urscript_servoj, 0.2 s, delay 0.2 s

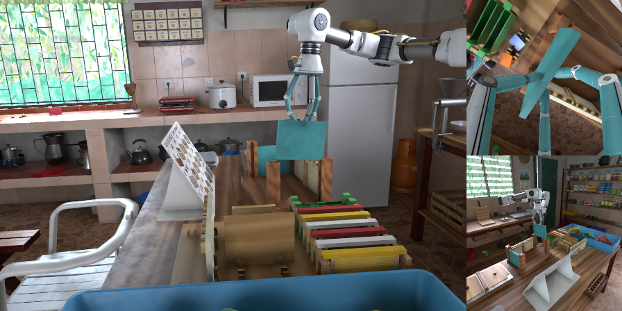R joints 90 68 -76 102 -90 99 -73, 492 -330 305, 8 1 -100, 28 -96 1, 20, tips 0 -8 200, 18 11 200, -17 11 200. Torso joints 420. Base. Camera 571 756 496, 13 -96 -26, -99 -12 -4
servoj([1.5778, 1.1886, -1.3267, 1.7739, -1.5661, 1.7309, -1.2682])
rq_move(226)
set_thumb([0.000, -0.008, 0.200])
set_index([0.018, 0.011, 0.200])
set_middle([-0.017, 0.011, 0.200])
set_torso([0.420])
set_base([0.000, 0.000, 0.0000])

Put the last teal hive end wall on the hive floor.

servoj([1.5713, 1.1941, -1.3289, 1.7773, -1.5622, 1.7350, -1.2697])
rq_move(228)
set_thumb([0.000, 0.014, 0.191])
set_index([0.016, -0.005, 0.197])
set_middle([-0.016, -0.005, 0.197])
set_base([0.000, 0.000, -0.0002])
